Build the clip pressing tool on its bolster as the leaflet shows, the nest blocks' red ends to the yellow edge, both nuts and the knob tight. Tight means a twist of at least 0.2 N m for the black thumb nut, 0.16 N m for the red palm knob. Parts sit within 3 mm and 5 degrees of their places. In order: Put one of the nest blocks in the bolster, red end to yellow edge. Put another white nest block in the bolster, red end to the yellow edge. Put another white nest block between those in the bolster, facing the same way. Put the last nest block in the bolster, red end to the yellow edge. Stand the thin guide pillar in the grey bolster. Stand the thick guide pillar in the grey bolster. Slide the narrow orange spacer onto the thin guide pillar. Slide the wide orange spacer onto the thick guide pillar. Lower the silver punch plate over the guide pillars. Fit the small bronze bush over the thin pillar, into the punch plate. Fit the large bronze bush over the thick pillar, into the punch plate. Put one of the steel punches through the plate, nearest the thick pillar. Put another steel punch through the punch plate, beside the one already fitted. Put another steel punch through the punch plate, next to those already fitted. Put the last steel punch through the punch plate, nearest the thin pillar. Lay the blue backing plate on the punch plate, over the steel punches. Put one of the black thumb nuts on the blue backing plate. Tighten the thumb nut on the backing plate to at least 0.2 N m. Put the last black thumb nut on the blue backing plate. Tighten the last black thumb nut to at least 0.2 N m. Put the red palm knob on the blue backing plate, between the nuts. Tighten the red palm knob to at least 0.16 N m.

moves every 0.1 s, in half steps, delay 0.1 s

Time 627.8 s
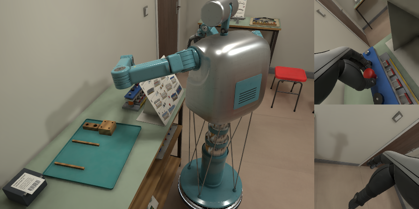C534 R562659669499600500450500586096t515488623i521606624m504606625e623663634 L461684597499600500481500402025t515473624i524434625m506433625e456626502

L499506498
hold
hold
L498500501499508498500
L498500504500520497500
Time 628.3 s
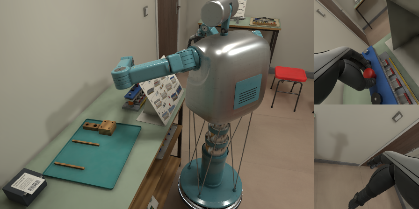C534 R562659669499600500450499586096t515488623i521606624m504606625e623663634 L461685597499600500481500402025t516473624i524433625m506433625e456626502

L498500504499544498500
L498500501500570500500
L498500501500586500500
L498500501500594500500
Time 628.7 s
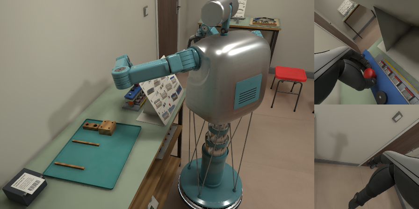C534 R562659669499600500450499586096t515488623i521606624m504606625e623663634 L461685597500600500445500416025t517473624i524434625m506433625e455630510

L500500503500598500500
L501500502500600500500e507510596
L501500502500598500500
L501500502498598501500
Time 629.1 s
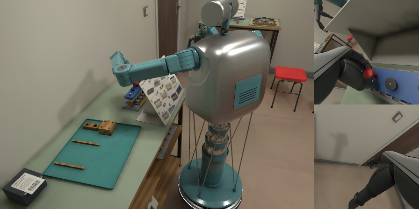C534 R562659669499600500450499586096t515488623i521606624m504606625e623663634 L461685597500600501404500473025t517473624i524434625m506433625e457632529

L501500502498600501500t498485496i499506499
L501500502498600501500e525488586
L501500502498598501500e522472575
L501500502498598501500e518456563
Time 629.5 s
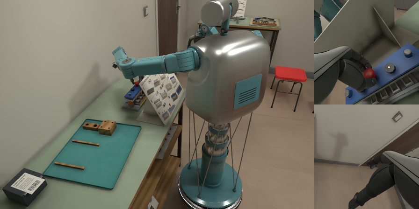C534 R562660669499600500450499586096t515488623i521606624m504606625e623663634 L461685597500600501406500535024t516473624i524434625m506433625e460632543

L501500502500598500500e516450550
L501500502500598500500e514452540
L501500502500570503500
L503500500500532503500
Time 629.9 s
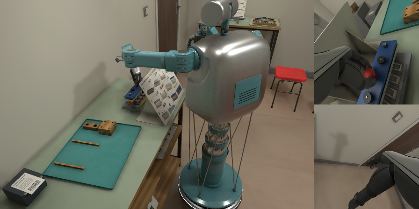C534 R562659669499600500450499586096t515488623i521606624m504606625e623663635 L461685597501600501452500588024t516473624i524434625m506433625e464622554

L503500500500508500500
hold
Lt498487497m500507498
L500500500500498500500t499494499i500503500m500503499
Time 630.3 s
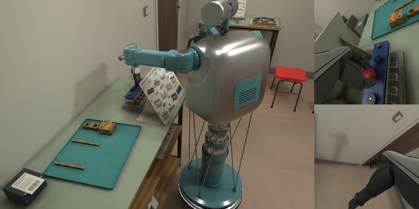C534 R562659669499600500450500586096t515488623i521606624m504606625e623663635 L461685597500600500465500594024t516473624i524434625m506433625e464621555

L500500500500492500500t500501500i500499500m500499500e500494500
L500500500500464500500e498498497
L500500500500430500500t500501500i500498500m500498500
L500502500500408500500t500502500i500498500m500498500
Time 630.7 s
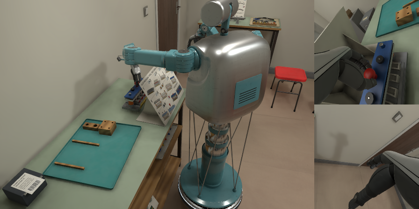C534 R562659669499600500450499586096t515488623i521606624m504606625e623663634 L461685597500600500448500586028t516475625i524432625m506432625e464621555

L499502498500402500500t500504500i500496500m500496500
L499500498500402500500t500504500i500496500e472502437
L499498498500402500500
L500498500500402500500m500499500
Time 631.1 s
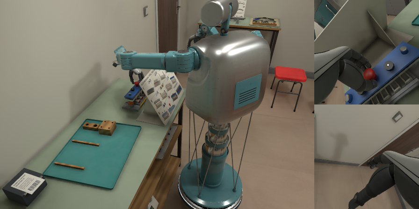C534 R562660669499600500450500586096t515488623i521606624m504606625e623663635 L461686597499600500402499521036t516479625i524428625m506428625e458623541

L498498501502402499500m500499500e476494409
L500500500502402499500
L500498500502402499500
L500500497503402500500
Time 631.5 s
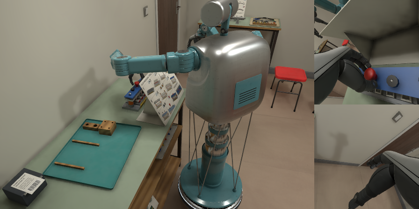C534 R562659669499600500449499586096t515488623i521606624m504606625e623663635 L461685597500600499409499459037t516480625i524427625m506427625e454622527

L500500500503402500500e498480415
L502500499502410499500
L502498499500420500500
L502498499500430500500
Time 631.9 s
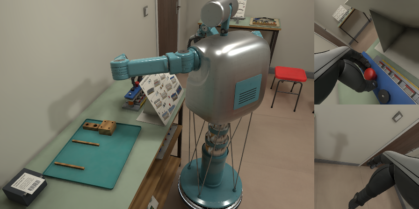C534 R562659669499600500450500586096t515488623i521606624m504606625e623663635 L461685597500600499456499410037t516480625i524427625m506427625e454619510

L501498502503458500500
L500500500503484500500
hold
hold
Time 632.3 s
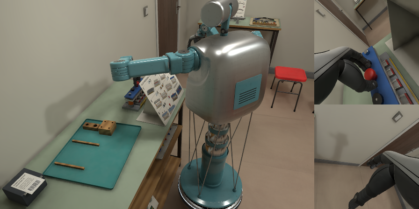C534 R562659669499600500450499586096t515488623i521606624m504606625e623663635 L461685597499600500481500402037t516480625i524427625m506427625e454617505

L500500500500504500500t500496500i500503500m500503500
L500500500500508500500t500494500i500505500m500505500
L500500500500512500500i500505500m500505500
L500500500499518498500t500496499m500502499
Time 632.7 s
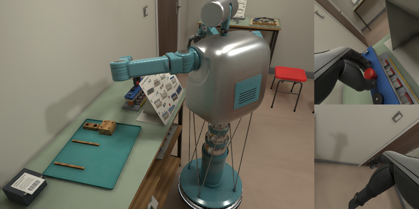C534 R562659669499600500450499586096t515488623i521606624m504606625e623663635 L461685597499600500477500403030t516476625i524431626m506431625e454618505

L500500500499542498500t500486496i499506498m500505498
L500500500500566500500t501478493i498510497m500509496
L501500502500582500500i498511497m500510497
L501500502500596500500t501479494i499512497
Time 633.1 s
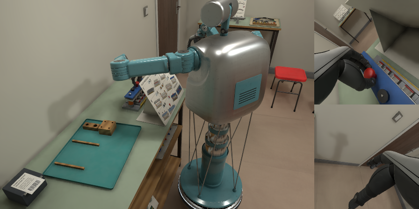C534 R562659669499600500450499586096t515488623i521606624m504606625e623663635 L461685597500600500444500417024t516472624i523432625m506433624e454619509

L501500502500608500500i499511497
L503502500500614500500t501481494i499510497
L503502500500614500500t501483495i499508498m499507498
L502502499498614501500t500486496i499507498m499506498e527500606
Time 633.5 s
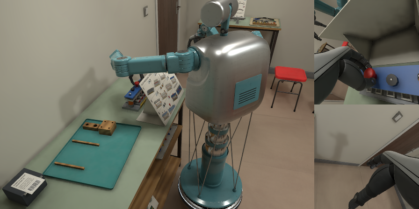C534 R562659669499600500450499586096t515488623i521606624m504606625e623663635 L461685597500600501402500481024t516472624i524433625m507434625e455623527

L502502499500614503500t500488497i499506499m500504499
L502502499500614503500t500489498i499505499e531490588
L502502499497612502500t500490498m500503499
L499502498498612504500t500490498i499504499
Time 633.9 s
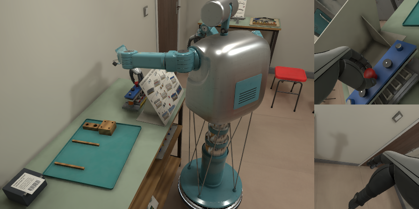C534 R562660669499600500450500586096t515488623i521606624m504606625e623663634 L461685597501600501420500560025t516473624i524433625m506434625e460623547

L499502498500600503500t500491498m500502499e515488531
L499502498498560501500t499492498i500503499
hold
hold
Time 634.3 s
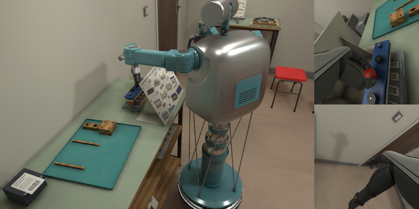C534 R562659669499600500450499586096t515488623i521606624m504606625e623663635 L461685597501600500465500594025t516473624i524433625m506433625e464621555

L499502498500496503500
L499502498500486503500t500496499i500502500m500501500
L499502498500454503500t500501500i500499500m500499500
L499502498500422503500
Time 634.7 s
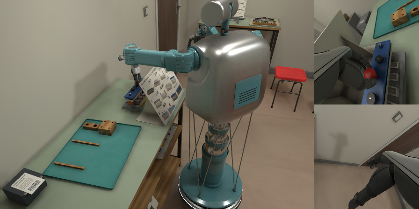C534 R562659669499600500450499586096t515488623i521606624m504606625e623663634 L461685597500600500457500590026t515474624i524433625m506433625e464621555

L499502498500404500500t501501500i500498500m500498500e482506464
L499500498500400500500t501501500i500497500m500497500
L499500498500400500500t501503500i500496500m500496500
L499500498500402500500t501503500
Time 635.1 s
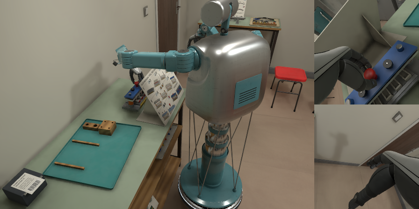C534 R562659669499600500450500586096t515488623i521606624m504606625e623663634 L461686597500600500409500542031t515477624i524430625m506431625e461622548

L497500500500402500500e473496414
L497500500500400500500t500501500
L497498500502400499500m500499500
L499498498503400500500t499500500
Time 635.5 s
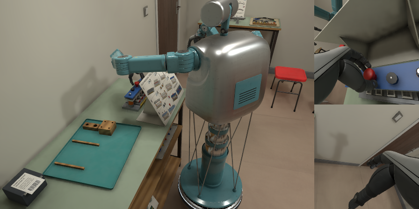C534 R562660669499600500449500586096t515488623i521606624m504606625e623663635 L461686597500600499404499471036t516479624i524428625m506428625e455622530

L499498498501400502500e495480410
L500500500502402499500
L501500502503412500500
L500500500503422500500
